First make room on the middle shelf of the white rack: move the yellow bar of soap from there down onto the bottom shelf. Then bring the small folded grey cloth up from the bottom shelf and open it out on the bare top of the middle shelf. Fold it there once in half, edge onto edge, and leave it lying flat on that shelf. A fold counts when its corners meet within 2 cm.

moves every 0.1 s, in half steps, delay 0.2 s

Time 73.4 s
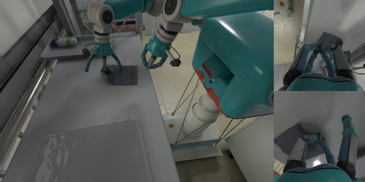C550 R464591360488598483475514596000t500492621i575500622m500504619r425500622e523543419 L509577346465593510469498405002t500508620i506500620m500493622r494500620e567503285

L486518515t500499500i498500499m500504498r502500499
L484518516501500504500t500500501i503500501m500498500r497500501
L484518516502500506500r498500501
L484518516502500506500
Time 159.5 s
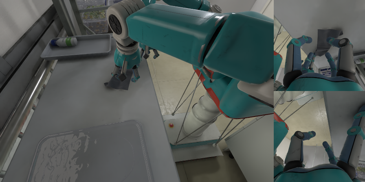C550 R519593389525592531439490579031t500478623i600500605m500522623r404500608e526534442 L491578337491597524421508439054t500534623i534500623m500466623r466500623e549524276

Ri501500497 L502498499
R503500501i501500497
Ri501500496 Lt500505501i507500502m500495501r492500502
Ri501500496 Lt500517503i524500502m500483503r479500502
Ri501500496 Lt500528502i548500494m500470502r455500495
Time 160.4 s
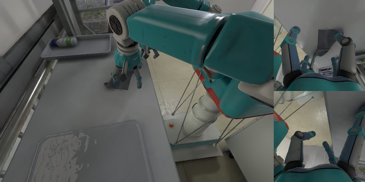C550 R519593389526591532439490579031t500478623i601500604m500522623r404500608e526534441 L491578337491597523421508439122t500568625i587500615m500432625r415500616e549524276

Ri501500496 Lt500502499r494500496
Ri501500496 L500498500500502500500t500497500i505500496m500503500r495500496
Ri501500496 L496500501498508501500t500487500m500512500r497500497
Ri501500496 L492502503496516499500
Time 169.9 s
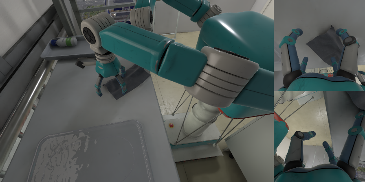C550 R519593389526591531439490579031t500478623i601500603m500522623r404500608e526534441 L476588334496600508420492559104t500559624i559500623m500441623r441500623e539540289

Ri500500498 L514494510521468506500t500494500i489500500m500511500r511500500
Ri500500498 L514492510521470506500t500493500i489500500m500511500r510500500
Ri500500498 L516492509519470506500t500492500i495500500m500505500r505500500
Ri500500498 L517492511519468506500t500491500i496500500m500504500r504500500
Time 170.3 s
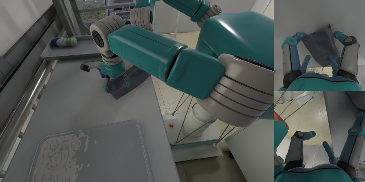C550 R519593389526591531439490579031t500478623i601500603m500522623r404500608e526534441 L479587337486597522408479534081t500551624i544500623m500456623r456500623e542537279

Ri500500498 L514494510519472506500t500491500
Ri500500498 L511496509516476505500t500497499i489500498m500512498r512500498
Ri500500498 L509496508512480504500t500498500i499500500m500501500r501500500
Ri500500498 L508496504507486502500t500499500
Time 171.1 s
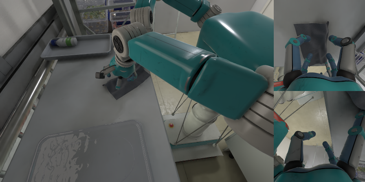C550 R519593389526591531439490579031t500478623i601500603m500522623r404500608e526534441 L482586340473590533405470503066t500540623i539500623m500461623r461500623e546534270

Ri500500498
Ri500500498
Ri500500498
Ri500500498
Ri500500498
Ri500500498 L504510499
Ri500500498 L505528496
Ri500500498 L504530494
Ri500500498 L505522496
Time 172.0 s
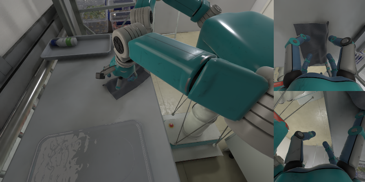C550 R519593389526591531439490579031t500478623i601500603m500522623r404500608e526534441 L482588340473590533405470503066t500540623i540500623m500460623r460500623e546535269

Ri500500498 L504518499
Ri500500498 L502518499
Ri500500498
Ri500500498 L503502501
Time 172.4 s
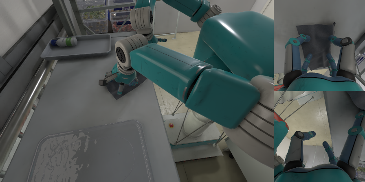C550 R519593389526591531439490579031t500478623i601500603m500522623r404500608e526534441 L483594339473590533405470503066t500540623i540500623m500460623r460500623e545537268

Ri500500498
Ri500500498
R502498499500500500500i500500498
R499494498i500500498
R495488497503500497500i500500498 Li501500500
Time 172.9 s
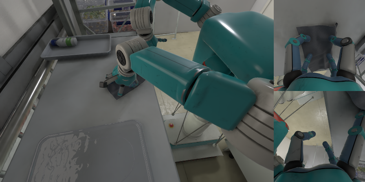C550 R519593389526591531439490579031t500478623i601500604m500522623r404500608e526534442 L483595339473590533405470503066t500540623i539500623m500460623r460500623e545537268

R492486501i501500497
R487488504i500500499
R480492511i498500502
R477496514i498500502
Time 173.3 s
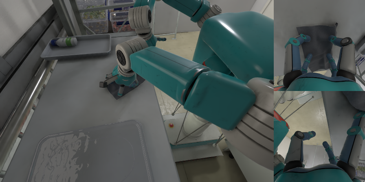C550 R517591389527591532439490578031t500478623i599500606m500522623r404500608e526533440 L483595339473590533405470503066t500540623i539500623m500460623r460500623e545537268

R479496518
R479496518i501500499
R477496520 Li502500500
R477496525i502500498
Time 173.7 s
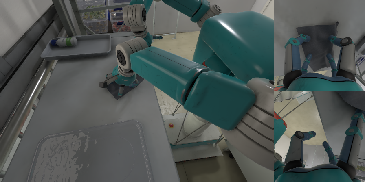C550 R512590392527591532439490579031t500478623i595500610m500522623r404500608e526534442 L483595339473590533405470503066t500540623i539500623m500460623r460500623e545537268

R477494527e504494511
R479494524e508484506
R486494515e507486502
hold
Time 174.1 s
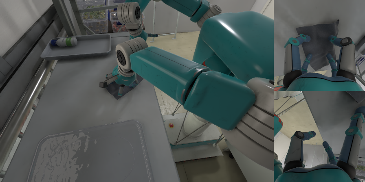C550 R506590398527591532439490579031t500478623i595500610m500522623r404500608e527533444 L483595339473590533405470503066t500540623i540500623m500460623r460500623e545537268

Li502500501
hold
R502496499
R503478495
R502454489t500497500m500503500
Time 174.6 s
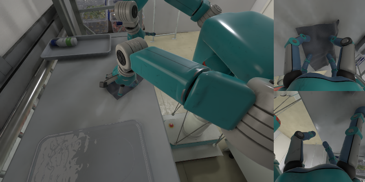C550 R506589399527591532439490579031t500478623i595500610m500522623r404500608e527532444 L483595339473590533405470503065t500540623i539500623m500460623r460500623e545537268

R501448485498490501500t500489500m500511500e511474482
R501458483496480499500t500489500m500511500e514470480
R499476484493472498500e509480484
R496490487490466497500e502496493
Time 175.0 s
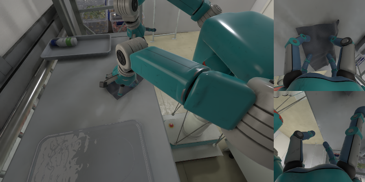C550 R506580396525591533433492574047t500469623i595500610m500530623r404500608e529527441 L483595339473590533405470503065t500540623i539500623m500460623r460500623e545537268

R494496489490464497500e499502498
R496498489490464497500
R498498488491464499500
R496498489491464499500
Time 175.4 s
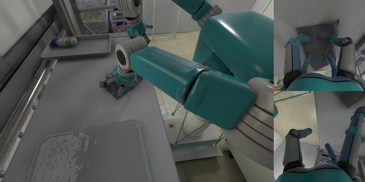C550 R504579393519593532418497557054t500466623i595500610m500533623r404500608e529527440 L483595339473591533405470503065t500540623i539500623m500460623r460500623e545537268

R496498489490464497500
R496498489490466497500
R496498489491466499500
R496498489490464497500
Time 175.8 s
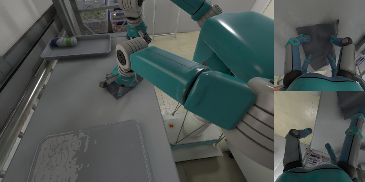C550 R503580390512595529404503529054t500466623i595500610m500534623r404500608e529528440 L483595339473591533405470503065t500540623i539500623m500460623r460500623e545537268

R496498489490464497500
R496496489491464499500
R496496489491464499500
R494498489490464497500e499502504
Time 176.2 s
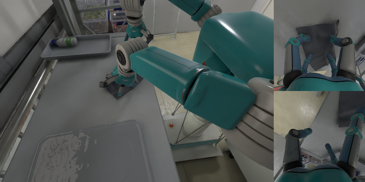C550 R501580388506597525400505502054t500466623i595500610m500534623r404500608e528530441 L483595339473591533405470503065t500540623i539500623m500460623r460500623e545537268

R495498491490466497500
R497496491491466499500
R496498489490464497500
R496498489490464497500
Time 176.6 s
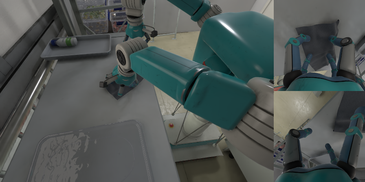C550 R500580386502598520403507478054t500466623i595500610m500534623r404500608e528531442 L483595339473590533405470503065t500540623i539500623m500460623r460500623e545537268

R494498489491464499500
R494496489491464499500
R496498489490466497500 Li503500500
R496498489490466497500
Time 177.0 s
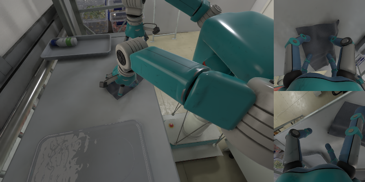C550 R499580383499599512414506449054t500466623i595500610m500534623r404500608e527533443 L483595339473591533405470503065t500540623i539500623m500460623r460500623e545537268

R495498491490464497500
R496496489491464499500
R497498491491468499500e499504503
R497498491493472498500
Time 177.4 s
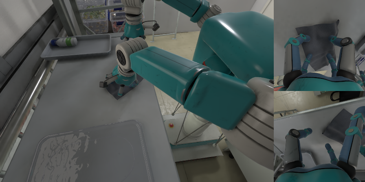C550 R497580380499600505431503428054t500466623i595500610m500534623r404500608e526536444 L483595339473591533405470503065t500540623i540500623m500460623r460500623e545537268

R498496494495480497500
R498498494496486499500
R501498497498492501500
R502498499 Li502500501
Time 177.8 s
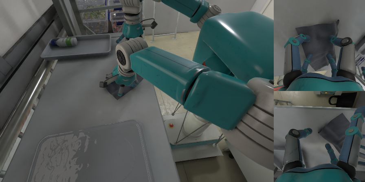C550 R496580379500600501443501418054t500466623i595500610m500534623r404500608e525537444 L483595339473591533405470503065t500540623i540500623m500460623r460500623e545537268

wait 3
L500500500
hold
L503502501
L503502497
L506502485500502500500
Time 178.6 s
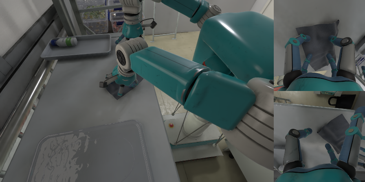C550 R496580378500600500445500417054t500466623i595500610m500534623r404500608e525537444 L483595339473590533405470503065t500540623i539500623m500460623r460500623e545537268

L507502477500504500500
L507502472500506500500i505500501
L507502472500506500500
L508502474500506500500i506500501
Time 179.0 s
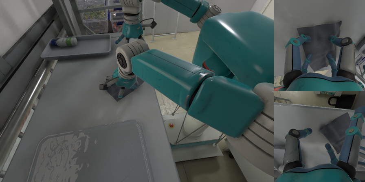C550 R496580378500600500445500417054t500466623i595500610m500534623r404500608e525537444 L484595335473590533405470506065t500540623i538500623m500461623r460500623e547538265

L509504471502506499500
L509504470502506499500
L507504470500506500500i507500500
L507504472499506498500i508500501
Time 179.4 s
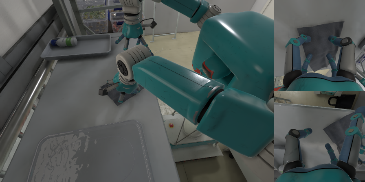C550 R496580378500600500445500417054t500466623i595500610m500534623r404500608e525537444 L485595329475590535405470510065t500540623i537500623m500461623r460500623e549539259

L507504478499504498500m500498501
L504502486i508500501
hold
L501504497i508500501m500498500
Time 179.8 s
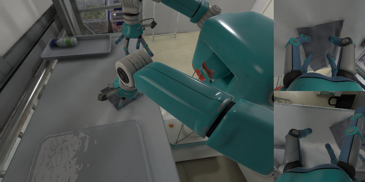C550 R496580378500600500445500417054t500466623i595500610m500534623r404500608e525537444 L486595325476590535405470513065t500540623i538500623m500461623r460500623e550540256

Li508500501
L502492499
L502480499
L505470503500498500500t500498500i497500500m500503500r503500500
L517466511495494497500t500493498i485500497m500511498r510500498
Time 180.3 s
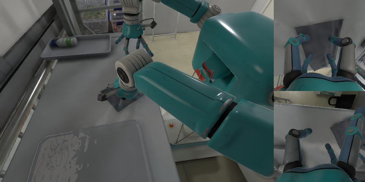C550 R496580378500600500445500417054t500466623i595500610m500534623r404500608e525537444 L486594325476591535405471512066t500540623i545500624m500460623r460500623e551539256

L526470521489490493500t500499500i499500499m500502500r501500500
L532478527489488491500i499500500
L532484527489488491500t500503501
L527486523489488493500
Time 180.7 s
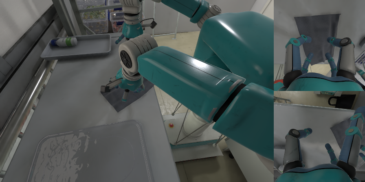C550 R496580378500600500445500417054t500466623i595500610m500534623r404500608e525537444 L491588329478593528403475508060t500537623i539500623m500464623r464500623e551533260

L520490516492492494500
Lm500499500r499500500
hold
hold
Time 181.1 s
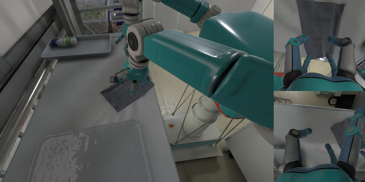C550 R496580378500600500445500417054t500466623i595500610m500534623r404500608e525537444 L495586332480596522402479503063t500538623i538500623m500462623r462500623e551530265

hold
Rt500499501i502500499m500501501
Rt500491502i497500502m500509502r505500504
Rt500481503i488500508m500522503r513500509
Rt500471501i481500512m500532500r520500512
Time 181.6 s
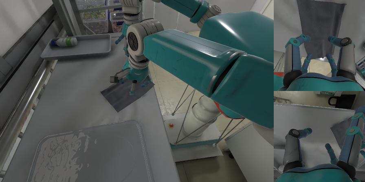C550 R496580378500600500445500417059t500463624i594500610m500536624r405500610e525537444 L495587332481596522402479503063t500538623i538500623m500462623r462500623e551530265

Rt500473499i482500511m500530498r518500511
hold
Rt500489497r506500503
Rt500495498i497500501m500503499
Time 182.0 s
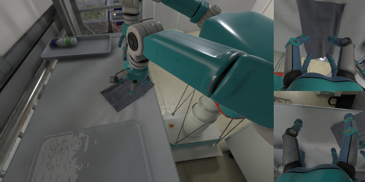C550 R496580378500600500445500417126t500431625i575500623m500571624r425500623e525537444 L495587332481596522402479503063t500538623i538500623m500462623r462500623e551530265

Rt500498499
R500496500498496501500t500507500i493500500m500494500r507500500
R497496497498488501500t500513500i488500500m500488500r512500500
R493496492496478501500i489500500r511500500
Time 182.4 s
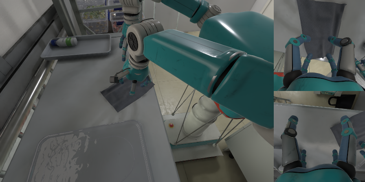C550 R496580378500600499447499415123t500432624i568500624m500568624r432500624e525537444 L495587332480596522402479503063t500538623i538500623m500462623r462500623e551530265

R490496489494470502500t500509499i490500499m500491499r510500499
R488496489494466502500t500506499i490500499m500490499r510500499
R486496490494464502500t500505500i489500500m500490500r511500500 L503496501
R485496488494464502500t500505500i488500500m500489500r512500500
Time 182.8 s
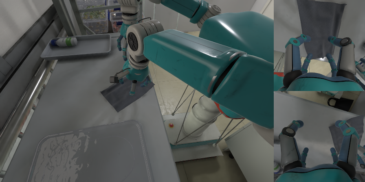C550 R494580376499600496465496407100t500443623i556500623m500557623r444500623e524539443 L495587332480596522402479503063t500538623i538500623m500462623r462500623e551530265

R485496488494462502500t500506500i488500500m500488500r512500500
R485496488494462502500t500507500i489500500m500489500r511500500
R485496488493464504500t500508500i495500500m500495500r505500500
R487496487493464504500t500509500i496500500m500495500r504500500
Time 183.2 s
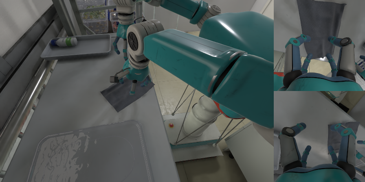C550 R490579373500600491492491401080t500450623i542500623m500543623r458500623e523541441 L495586332480596522402479503063t500538623i538500623m500462623r462500623e551530265

R487496487494462502500t500509500e498504488
R485496488494462502500t500501500i493500499m500492499r507500499
R485494488494464502500t500501500i499500500m500499500r501500500
R487496487494464502500t500502500
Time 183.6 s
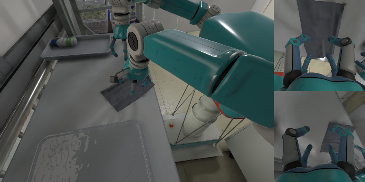C550 R487579370501599487521487403065t500459623i538500623m500538623r462500623e522543438 L495586332480596522402479503063t500538623i538500623m500462623r462500623e551530265

R489496487494462502500m500502500
R490496484493462504500
R492498482493464504500
R494498481494464502500
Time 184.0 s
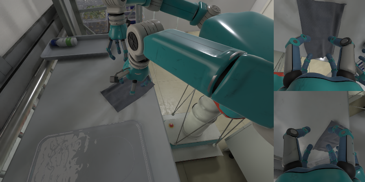C550 R484579367504598483547483414064t500461623i538500623m500538623r462500623e521545435 L495586332480596522402479503063t500538623i538500623m500462623r462500623e551530265

R494498481494462502500
R495498480494462502500
R495500480494464502500
R495498480494464502500
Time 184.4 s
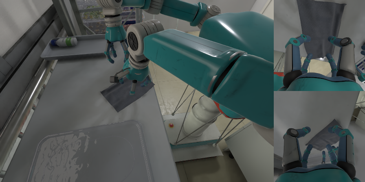C550 R482579363508598480570480431064t500461623i538500623m500538623r462500623e521547429 L495586332480596522402479503063t500538623i538500623m500462623r462500623e551530265

R497498480495462504500
R497498478493462504500
R495498479492464503500
R495498480494464502500
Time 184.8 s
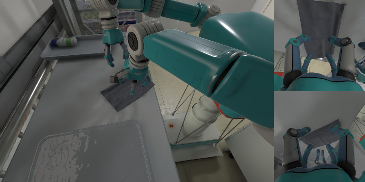C550 R481579358512597478587479455064t500461623i538500623m500538623r462500623e521548422 L495586332480596522402479503063t500538623i538500623m500462623r462500623e551530265

R495498480495462504500
R497498480495464504500
R498498482494468502500
R497498484496474501500
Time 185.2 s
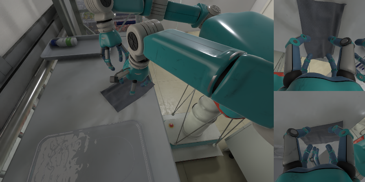C550 R480580353517596478596479484064t500461623i538500623m500538623r462500623e523549412 L495586332480596522402479503063t500538623i538500623m500462623r462500623e551530265

R498498488496482501500
R500498494499488503500
hold
R502496499500498500500
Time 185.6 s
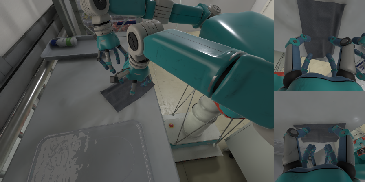C550 R479580351519596478598480497064t500461623i538500623m500538623r462500623e527548402 L495586332481596522402479503063t500538623i538500623m500462623r462500623e551530265

hold
hold
hold
L504512499500498500500
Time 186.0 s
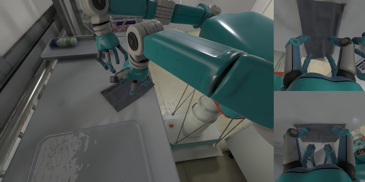C550 R479580351520596478598479498064t500461623i538500623m500538623r462500623e528548401 L495586332480596522402479503063t500538623i538500623m500462623r462500623e551530265

L506526498
L504528499
L504520499
L503518501
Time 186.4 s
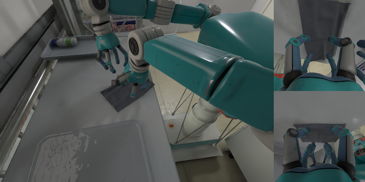C550 R479580351520596478598479498064t500461623i538500623m500538623r462500623e527548401 L495591332480596521402479502063t500538623i538500623m500462623r462500623e550531264

L503516501
L503508501
hold
hold
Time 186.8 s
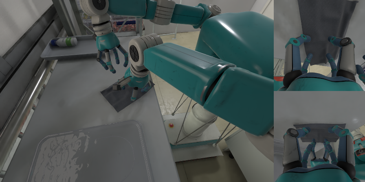C550 R479580351520596478598479498064t500461623i538500623m500538623r462500623e527548401 L495595332480596521402479502063t500538623i538500623m500462623r462500623e550533264

hold
L502498499
L502500499
L501502502
L501504502
L501504502500498500500
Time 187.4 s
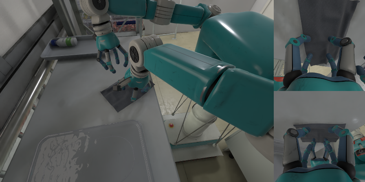C550 R479580351520596478598479498064t500461623i538500623m500538623r462500623e527548401 L495595332480596522402479502063t500538623i538500623m500462623r462500623e549533264

L501504502
L501504502i501500500
hold
L500506500
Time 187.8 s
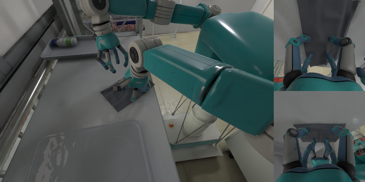C550 R479580351520596478598479498064t500461623i538500623m500538623r462500623e527548401 L495596332480596521402479502062t500538623i537500622m500462623r462500623e549533264

Li502500501
L502504499t500499500i501500501m500500501r501500500
Lt500495499i495500500m500506499r507500499
L504506499t500491498i488500498m500513497r513500497
L504506499t500486496i481500494m500520494r520500494
L504504499t500487497i483500495m500517495r517500495
L503500497t500503502i506500503m500493503r494500503
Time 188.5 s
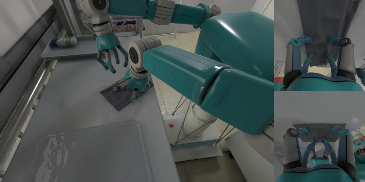C550 R479580351520596478598479498064t500461623i538500623m500538623r462500623e527548401 L495597332480596521402480502047t500531622i529500621m500471621r470500621e549534264

L503500497t500506503i508500504m500492504r492500504
L504502499i510500504m500490504r490500504
L504506499i505500502m500496502r498500501
L504508499t500496499i498500500m500502500r506500499
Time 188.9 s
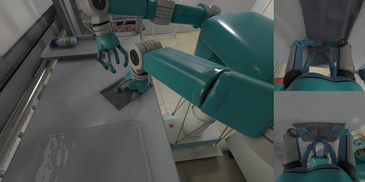C550 R479580351520596478598479498064t500461623i538500623m500538623r462500623e527548401 L495597331480596521402479502041t500530623i524500621m500475621r473500622e549534263

L505508496t500497500i502500502m500499502r503500500
L505508496t500498500i500500501m500500501r503500499
Lt500494498i494500499m500506499r509500497
L505508496t500488496i487500496m500513496r516500494
